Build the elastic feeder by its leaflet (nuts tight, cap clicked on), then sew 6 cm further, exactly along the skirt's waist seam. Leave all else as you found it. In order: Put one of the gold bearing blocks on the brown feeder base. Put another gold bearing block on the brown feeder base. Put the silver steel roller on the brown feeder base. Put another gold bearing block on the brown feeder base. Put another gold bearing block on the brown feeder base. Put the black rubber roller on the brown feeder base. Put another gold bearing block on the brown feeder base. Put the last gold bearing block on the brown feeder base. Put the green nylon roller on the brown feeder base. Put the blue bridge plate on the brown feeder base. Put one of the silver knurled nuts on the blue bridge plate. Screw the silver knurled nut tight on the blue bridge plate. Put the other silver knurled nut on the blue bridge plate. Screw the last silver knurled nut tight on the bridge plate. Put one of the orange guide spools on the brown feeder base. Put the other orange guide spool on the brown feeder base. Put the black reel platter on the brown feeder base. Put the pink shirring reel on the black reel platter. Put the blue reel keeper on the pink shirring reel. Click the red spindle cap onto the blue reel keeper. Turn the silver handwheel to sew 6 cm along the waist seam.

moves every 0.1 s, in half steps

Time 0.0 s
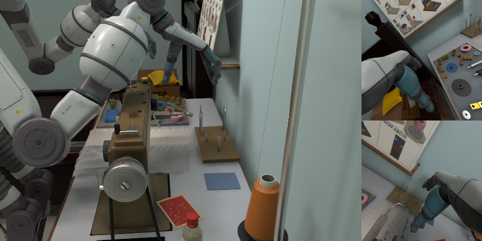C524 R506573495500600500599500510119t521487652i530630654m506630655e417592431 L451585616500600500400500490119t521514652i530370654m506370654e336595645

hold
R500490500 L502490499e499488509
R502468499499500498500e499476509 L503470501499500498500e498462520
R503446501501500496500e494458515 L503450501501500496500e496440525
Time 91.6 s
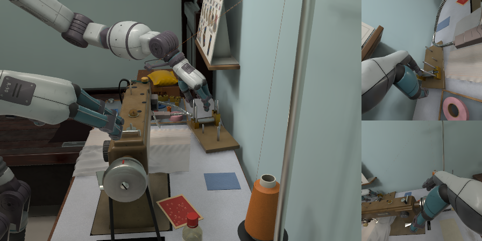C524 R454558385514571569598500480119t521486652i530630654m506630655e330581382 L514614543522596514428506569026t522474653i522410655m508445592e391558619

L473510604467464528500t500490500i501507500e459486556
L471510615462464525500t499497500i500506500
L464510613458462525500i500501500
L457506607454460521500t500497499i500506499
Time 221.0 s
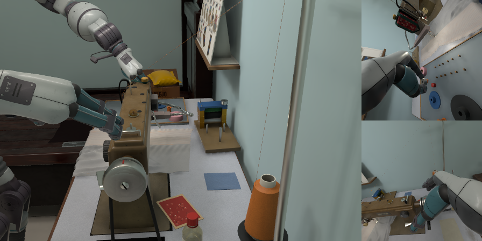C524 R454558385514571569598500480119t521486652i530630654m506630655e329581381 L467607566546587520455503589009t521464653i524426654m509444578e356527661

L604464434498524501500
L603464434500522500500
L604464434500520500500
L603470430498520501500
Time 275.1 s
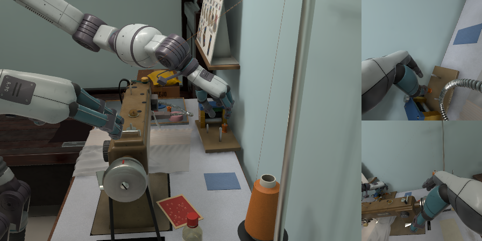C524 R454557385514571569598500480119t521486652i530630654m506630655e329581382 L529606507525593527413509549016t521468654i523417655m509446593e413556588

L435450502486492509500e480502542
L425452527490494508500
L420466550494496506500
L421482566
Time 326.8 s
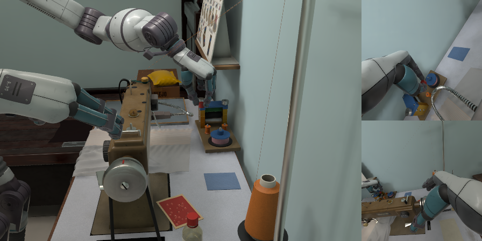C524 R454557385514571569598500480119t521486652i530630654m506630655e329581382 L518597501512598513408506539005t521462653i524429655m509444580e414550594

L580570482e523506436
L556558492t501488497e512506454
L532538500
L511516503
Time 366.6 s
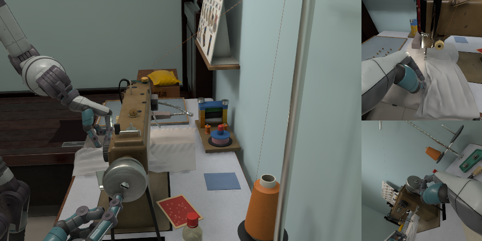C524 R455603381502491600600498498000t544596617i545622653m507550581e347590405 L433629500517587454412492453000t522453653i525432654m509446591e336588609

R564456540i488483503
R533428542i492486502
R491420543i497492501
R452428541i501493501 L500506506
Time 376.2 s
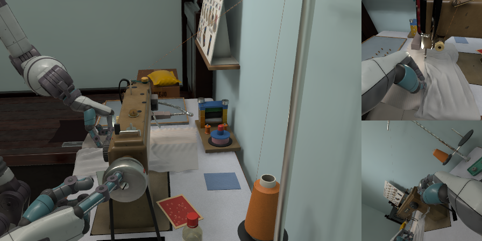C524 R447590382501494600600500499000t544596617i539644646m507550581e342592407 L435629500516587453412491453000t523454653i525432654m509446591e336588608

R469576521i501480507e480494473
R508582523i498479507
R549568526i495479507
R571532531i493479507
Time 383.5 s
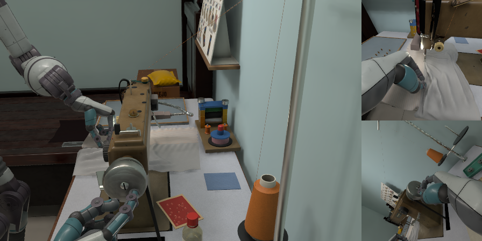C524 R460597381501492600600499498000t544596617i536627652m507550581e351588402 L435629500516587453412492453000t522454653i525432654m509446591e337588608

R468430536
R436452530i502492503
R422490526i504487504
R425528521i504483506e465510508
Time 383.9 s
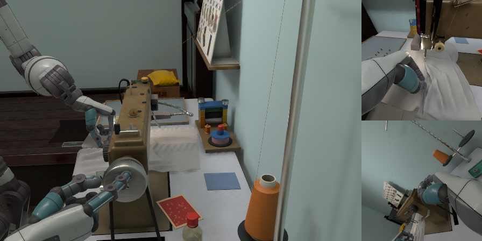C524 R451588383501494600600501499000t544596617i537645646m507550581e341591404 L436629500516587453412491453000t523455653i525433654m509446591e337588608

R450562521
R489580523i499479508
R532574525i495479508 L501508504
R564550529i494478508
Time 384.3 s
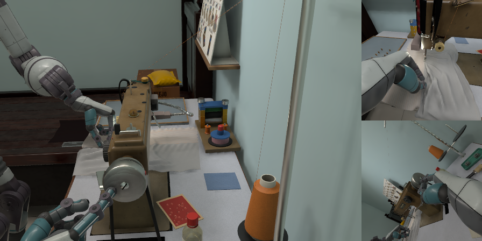C524 R447601382501492600600498499000t544596617i548639648m507550581e342592405 L435629500517587453412492453000t523454653i525432654m509446591e337588608

R578510533i490479506 L503508503
R573472535i489482504
R546438537
R511422539i493488502
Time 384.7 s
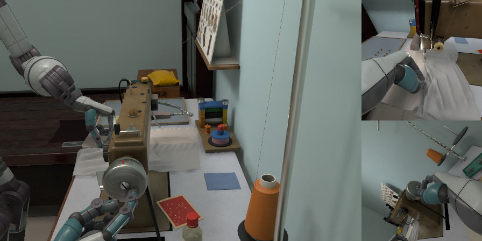C524 R460597381502492600600499498000t544596617i536625652m507550581e351589403 L436629500516587453412491453000t522454653i525432654m509446591e337588608

R468428538i498491502
R437448531i501491503
R422488526i503487504
R427528520i503484506
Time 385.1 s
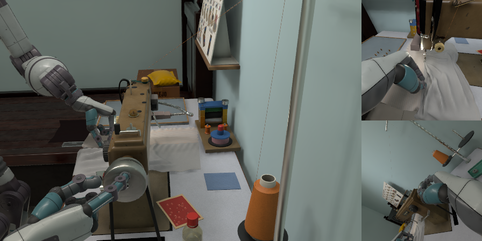C524 R451588382502494600600501498000t544596617i534641647m507550581e341592405 L436629500516587453412491453000t523455653i525433654m509446591e337588608

R454562520i502482507
R490578520i502480507
R531572523i499478507
R560550529i495478507 L501508504
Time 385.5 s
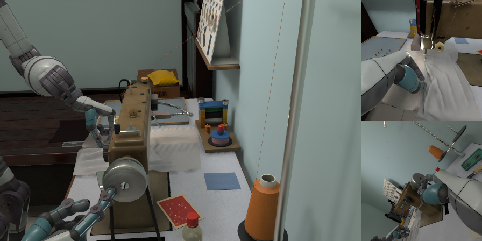C524 R447601382500493600600498499000t544596617i547637649m507550581e342591405 L436629500517587453412492453000t523454653i525432654m509446591e337588608

R573512531i493481506
R570476534
R543442534i493489503
R510424537i495495501 L501508504
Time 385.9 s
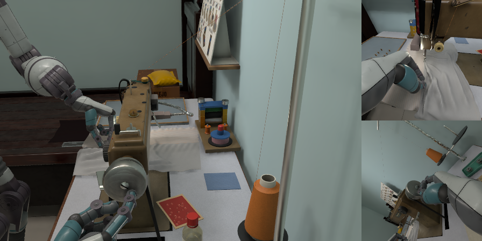C524 R460598381501492600600499499000t544596617i538625653m507550581e351588402 L436629500516587453412492453000t522454653i525432654m509446591e337588608

R470434535i497496501
R443456532
R454480528i500490503
Ri500485505
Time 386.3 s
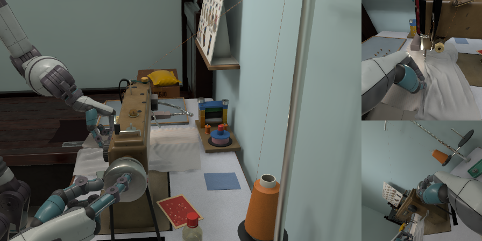C524 R453589382501494600600501499000t544596617i535641648m507550581e343591404 L436629500516587453412491453000t523454653i525432654m509446591e337588608

Ri501483506
R497498524i501482507
R491500524i502481507
R465512522i502480507
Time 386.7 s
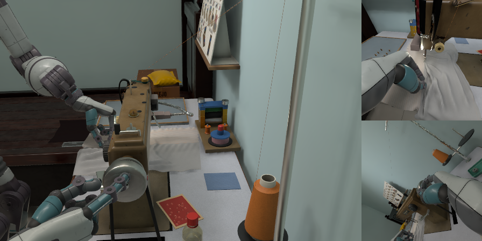C524 R452589382500494600600501500000t544596617i536643647m507550581e343591404 L436629500516587453412491453000t523454653i525432654m509446591e337588608

R446528522i503480507 L499508504
R455554523i502478508
R483572525i499476508 L499508504
R526568527i495475508
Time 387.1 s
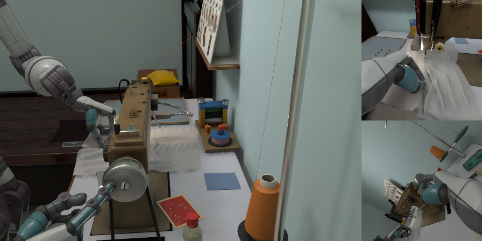C524 R445599382500493600600499500000t544596617i549642647m507550581e338592405 L436629500517587453412491453000t523454653i525432654m509446591e337588608

R560548529i492474508 L502508506
R576510532i489477507
R573470535i489481505
R547434535i490485503e542484492
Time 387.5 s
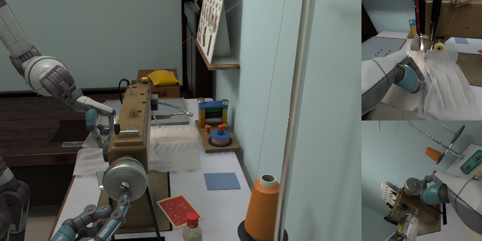C524 R458601381502491600600498498000t544596617i543622653m507550581e350589403 L436629500516587453412492453000t522454653i525432654m509446591e337588608

R513416538i494493501 L502508506
R470422537i498496501
R435448534i500493502
R421490528i501490503 L498508507
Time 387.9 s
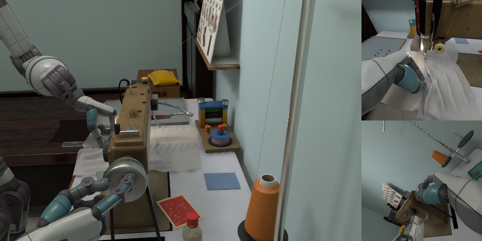C524 R454588382502494600600501498000t544596617i533637649m507550581e344591405 L437629500516587453412491453000t523455653i525433654m509446591e337588608

R424530525i502485505
R453566522i501481506
R489582523i501479507 L499508504
R532574525i498478507 L501508504e505500503
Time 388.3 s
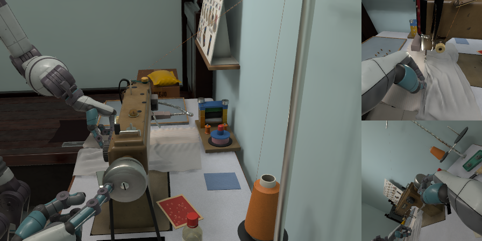C524 R445598382501493600600499499000t544596617i544640647m507550581e339592406 L437629500517587453412492453000t523454653i525432654m509446591e337588608

R564550527i495479507 Le507500502
R580510532i491482506
R577470536
R546436537i492489503
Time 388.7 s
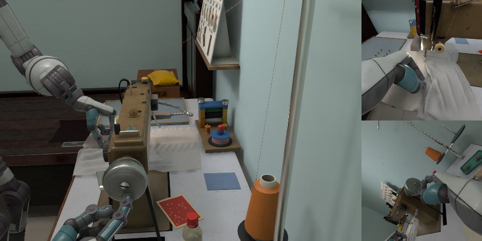C524 R459601381502491600600498498000t544596617i540625653m507550581e351589403 L437629500516587454412492453000t522454653i525432654m509446591e338588609

R509420539i495490502 L501508504
R470426535i500491502
R439448531i501491502 L500508506
R420488526i502489504
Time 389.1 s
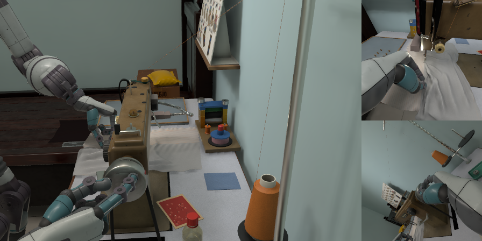C524 R455588382501494600600501499000t544596617i534640648m507550581e345591405 L437629500516587453412491453000t523455653i525433654m509446591e338588609

R423528523i502484505
R451564523i502481507
R487582523i501478508
R530572526
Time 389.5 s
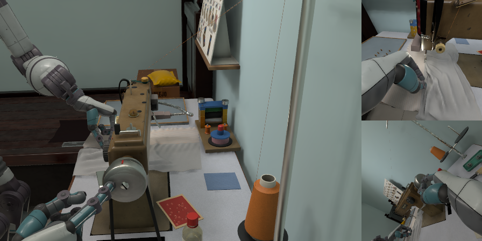C524 R445598382501493600600498499000t544596617i547643646m507550581e339593406 L437629500517587453412492453000t523454653i525432654m509446591e338588609

R564548527i495479508 L501508502
R578510533i491480506 L503508501
R573474537i491484505
R545440536i491487503
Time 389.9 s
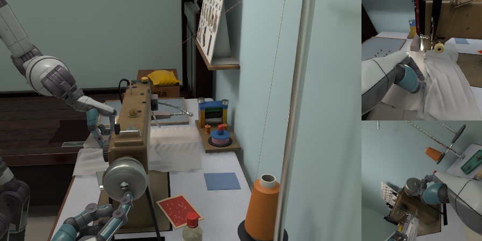C524 R458601381502491600600498498000t544596617i544627652m507550581e351589403 L437629500516587454412492453000t522453653i525432654m509446591e338588609

R511424534i493489503
R470428531i496494501 L500510506
R437448527i499491502e465508503
R422488524i500491503
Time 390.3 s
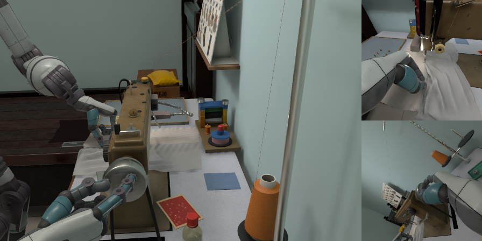C524 R454588382501494600600501499000t544596617i534638649m507550581e345591405 L437629500516587453412491453000t523455653i525433654m509446591e338588609

R427530520i501486505
R454566520i501482506
R490582520i501480507
R533572525i498480507 L499508504
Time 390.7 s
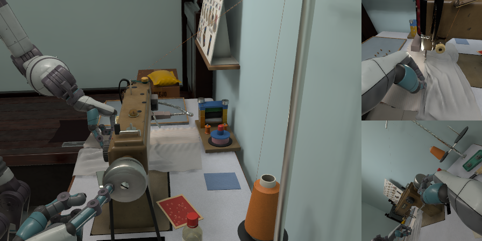C524 R445598382500493600600499500000t544596617i544640648m507550581e340592406 L437629500517587453412492453000t523454653i525433654m509446591e338587609

R566546527i494480507
R580508531i494483505 L501508504
R576470534i493487503
R545436536i494489503
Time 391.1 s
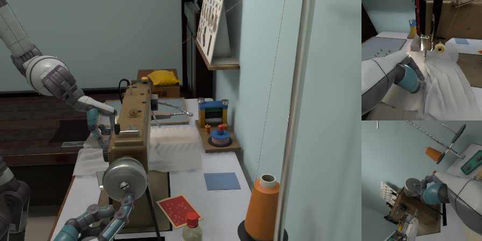C524 R459601381501492600600499499000t544596617i541625653m507550581e352588403 L437629500517587454412492453000t523454653i525432654m509446591e338588609

R508420535i494494501
R465428533i498495501
R433450526i500493502
R419492523i503489504
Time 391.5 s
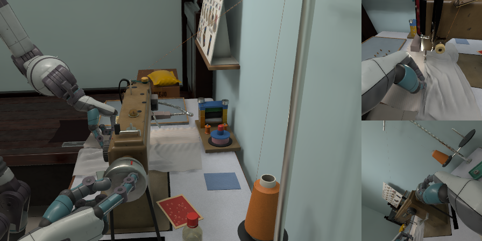C524 R455588382501494600600501499000t544596617i535641648m507550581e345591405 L437629500516587453412491453000t523455653i525433654m509446591e338587609

R423532521i503485506
R451564523
R487580523i498480507
R530572526i494478508 L501508504
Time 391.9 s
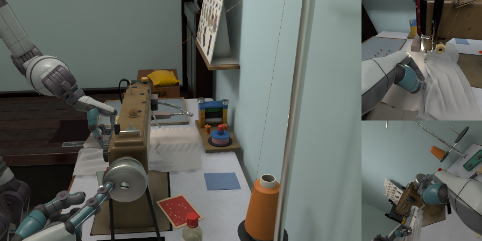C524 R444598382500493600600498500000t544596617i546643646m507550581e339592406 L437629501517587453412492453000t523454653i525432654m509446591e338587609

R562550528i493478507
R578510531i490480507
R575474534i490484505
R548442537i491488504
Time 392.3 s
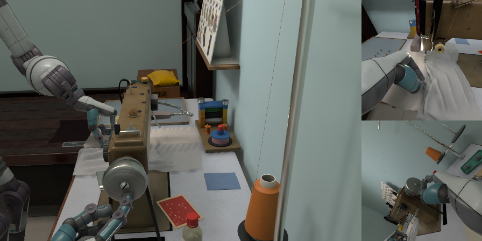C524 R458601381502491600600498498000t544596617i541628652m507550581e351589403 L437629500516587454412492453000t522454653i525432654m509446591e339587609

R513426538i494490503
R470436535i498490502e483506506
R445456531i500490503
R456478527i502487504 L499508504
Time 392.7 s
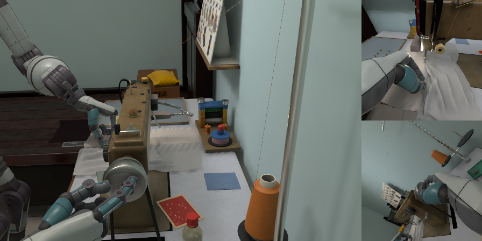C524 R455589382502494600600501498000t544596617i533640648m507550581e346591406 L438629500516587453412491453000t523455653i525433654m509446591e339587609

Ri503483506
Ri504482506
Ri504481506
R490498527i504480506
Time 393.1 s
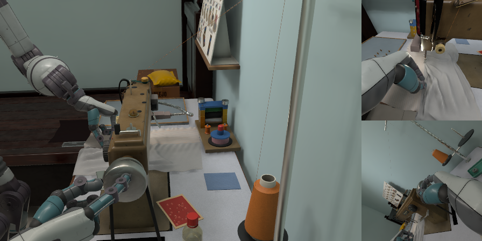C524 R453589382501494600600501499000t544596617i535641648m507550581e344591406 L438629500516587453412491453000t523454653i525433654m509446591e339587609

R463508523i504479507 L499508503
R444524521i504477507
R454552520i503476508 L498508501
R484572520i500475508 L500508500
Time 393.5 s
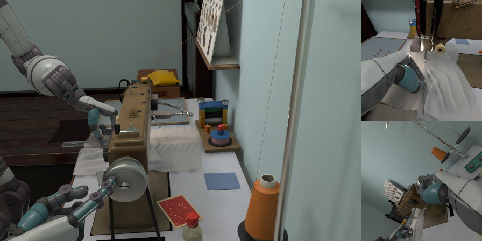C524 R445594382500494600600500500000t544596617i545642647m507550581e339592407 L438629500516587453412491453000t523454653i525432654m509446591e339588608

R527568523i497474508
R561548526i491474508 L502508499
R578510531i488478506
R575472536i488485504 L502508499
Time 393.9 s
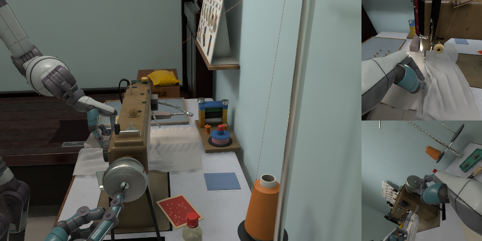C524 R455603381501491600600498499000t544596617i547624653m507550581e349589404 L438629499517587454412492453000t522453653i525432654m509446591e339588608

R547438539i489486503 L502508499
R511422541i495492502
R469426540i500501500
R434446537i501500500
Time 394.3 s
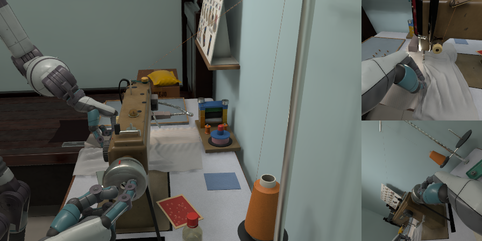C524 R458590381502494600600501498000t544596617i533628652m507550581e349590404 L438629499516587453412491453000t522454653i525433654m509446591e339588607

R420488533i502492502 L500508506
R427528526i503488504
R453564524i502484506
R487580525i502482507
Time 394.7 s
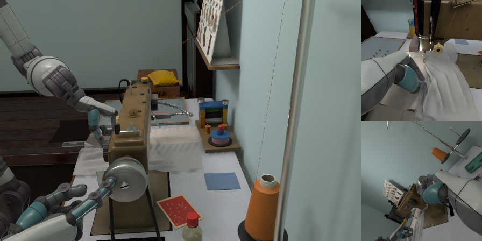C524 R445594382501494600600500499000t544596617i543643646m507550581e338593407 L438629499516587453412491453000t523454653i525433654m509446591e339588607

R532572525i498481507
R564548527i495480507
R578510531i492481506
R575472534
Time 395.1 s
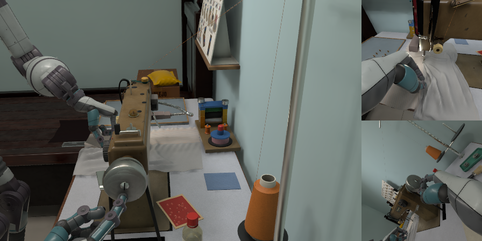C524 R455603381501491600600498499000t544596617i547631651m507550581e349590404 L438629499517587453412492453000t522454653i525432654m509446591e339588607

R547438535i492488504
R510422537i494493503 L501508502
R469426533i496493502e481508506
R435448528i499491503 L499508504
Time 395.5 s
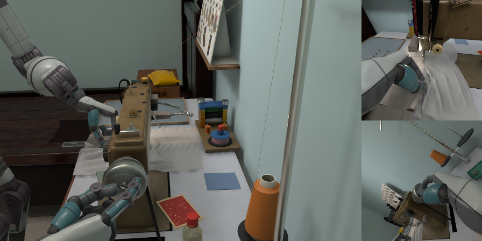C524 R458590382501493600600501499000t544596617i535637650m507550581e349590405 L438629499516587453412491453000t522454653i525433654m509446591e339588607

R422488524i500487504
R427526520
R453562522i500479507
R489578525i499478508 L502506506
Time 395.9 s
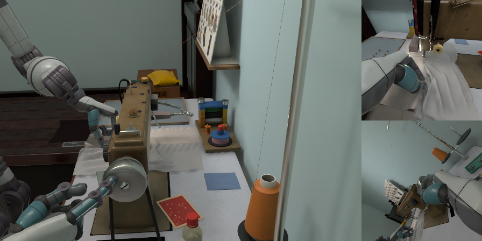C524 R445593382501494600600499499000t544596617i542644646m507550581e339593407 L438629499516587453412491453000t523454653i525433654m509446591e339588607

R532572527
R563548530i493478507
R578508533i490480506
R575470534i490483505
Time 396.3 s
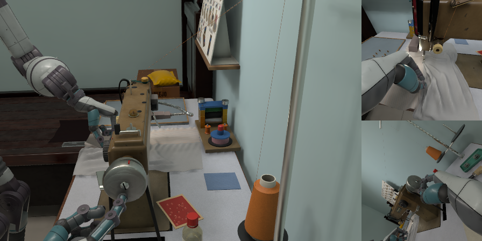C524 R455602381502491600600498498000t544596617i544630651m507550581e349590405 L438629499516587453412492453000t523454653i525433654m509446591e339588607

R545440536 L503508503
R509424535i495491502
R467428534i499492502
R434448530i503491502
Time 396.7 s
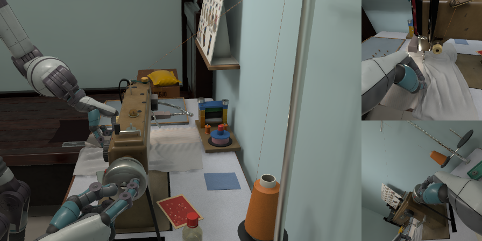C524 R458589382502494600600501498000t544596617i531633651m507550581e349590405 L439629499516587453412491453000t523454653i525434654m509446591e339588607

R418492527i505490503
R425532523i505485505
R454564521
R490580522i500481507 L499506504
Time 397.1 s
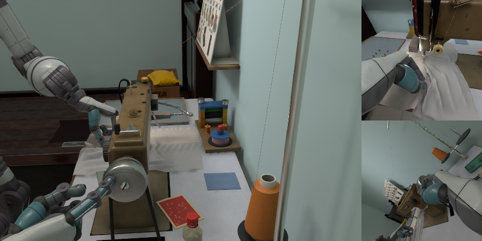C524 R445594382501494600600500499000t544596617i543643647m507550581e339593407 L438629499516587453412491453000t523454653i525434654m509446591e339588607

R532572525i496480507
R562550528i494479507
R578510533i491481506 L503508503
R575472536i491485505
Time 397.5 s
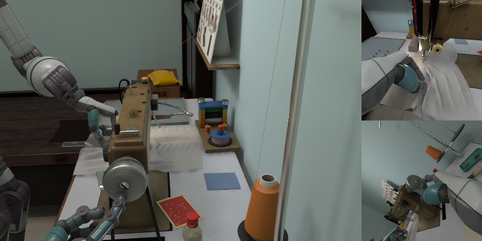C524 R455603381501491600600498499000t544596617i545630651m507550581e349590404 L438629499516587453412492453000t523453653i525433654m509446591e339588607

R549438539i492490503e541486497
R511422539i495494501
R470426537i499495501 L502508506
R439450533i502492502
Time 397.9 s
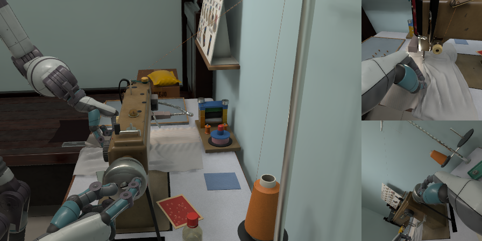C524 R458590382502494600600501498000t544596617i533637649m507550581e349590406 L439629499516587453412491453000t523454653i525434653m509446591e339588607

R422492526i504487505
R425530523i504483506 L502506506
R452564520i501481507
R488580521i498480508
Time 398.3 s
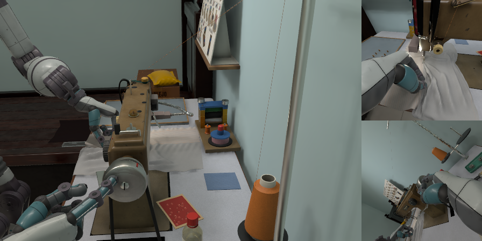C524 R445594383501494600600499499000t544596617i545645645m507550581e339593408 L439629499516587453412491453000t523454653i525434653m509446591e339588607

R529572524i494479508
R562550528i493477508 L503506503
R580510531i491477508
R575472534i491480506
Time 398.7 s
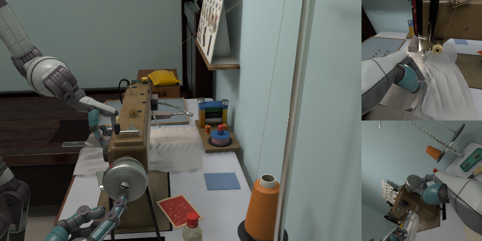C524 R455603381501491600600498499000t544596617i546631651m507550581e350590405 L438629499516587453412491453000t523454653i525433654m509446591e340588607

R547438535i492485504
R510424537i493487503
R468434536i497490503
R444456533i499489503
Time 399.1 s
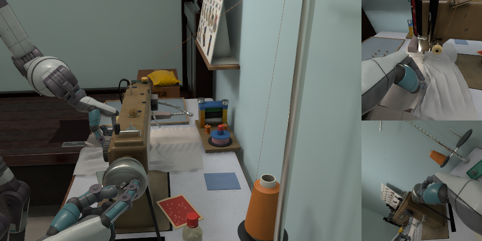C524 R458591382502494600600501498000t544596617i533633651m507550581e349590405 L439629499516587453412491453000t522454653i525434653m509446591e340588607

R456478532i501487504
Ri502485505
Ri503483505
R497496528i504482505
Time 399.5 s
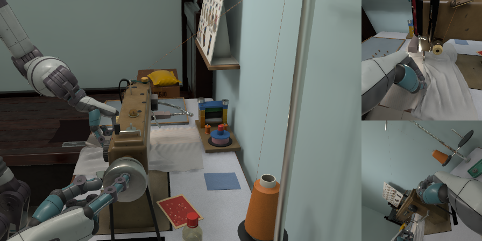C524 R453588382501494600600501499000t544596617i533640648m507550581e345591406 L439629499516587453412491453000t523454653i525434653m509446591e340588607

Ri504481505
Ri504480506
R490498527i505479507
R464510525i505478507
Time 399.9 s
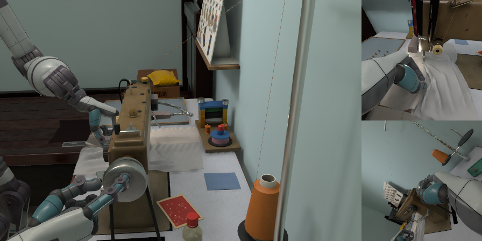C524 R452589382501494600600501499000t544596617i537642647m507550581e344592406 L439629499516587453412491453000t523454653i525434653m509446591e340588607

R444528521i505476507
R452554520i504475508
R480570523i500474508
R525566525i497473508 L500506506
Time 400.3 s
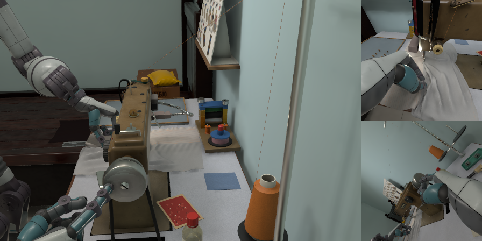C524 R445600382501493600600499499000t544596617i552637648m507550581e340593407 L439629499516587453412491453000t523454653i525433654m509446591e340588607

R560546529i492474508
R576506532i489479506
R573470535i488485504 L502508506
R546438537i490490502e540484495 L502508506
